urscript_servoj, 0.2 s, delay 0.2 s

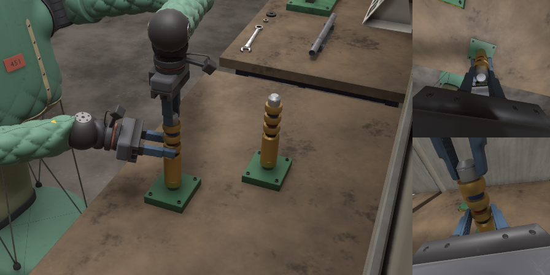R joints 103 62 -104 124 12 -33 85, 809 -193 143, 86 47 -18, 48 -88 0, 42. L joints 107 5 -87 72 105 -99 -101, 811 -192 227, 0 0 -100, 18 -98 0, 29. Torso joints 496. Camera 1404 -1092 914, -40 72 -57, 87 50 2
servoj([1.7890, 1.0876, -1.8217, 2.1728, 0.2167, -0.5717, 1.4845]) # right
rq_move(158) # right
servoj([1.8757, 0.0929, -1.5169, 1.2588, 1.8286, -1.7343, -1.7663]) # left
rq_move(187) # left
set_torso([0.496])

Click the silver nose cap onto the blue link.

servoj([1.7916, 1.0860, -1.8320, 2.1722, 0.2297, -0.5733, 1.4768]) # right
rq_move(180) # right
servoj([1.8757, 0.0932, -1.5155, 1.2610, 1.8284, -1.7355, -1.7641]) # left
rq_move(152) # left
